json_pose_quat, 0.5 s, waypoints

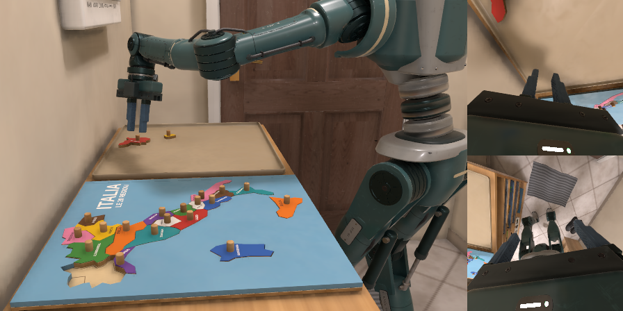R 331 -120 331, 0 0 -100, 0 -100 0, 110. L 414 587 90, -12 21 -97, -87 -49 0, 27. Base. Camera -607 1014 375, 77 -55 -32, -59 -81 0
{"right": {"position": [0.331, -0.120, 0.331], "rotation": [0.000, -1.000, 0.000, 0.000], "gripper": 0.110}, "left": {"position": [0.414, 0.587, 0.090], "rotation": [0.059, -0.856, 0.503, 0.105], "gripper": 0.027}, "base": [0.000, 0.000, 0.000]}

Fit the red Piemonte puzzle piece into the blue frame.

{"left": {"position": [0.544, 0.536, 0.061], "rotation": [0.067, -0.861, 0.491, 0.114]}}
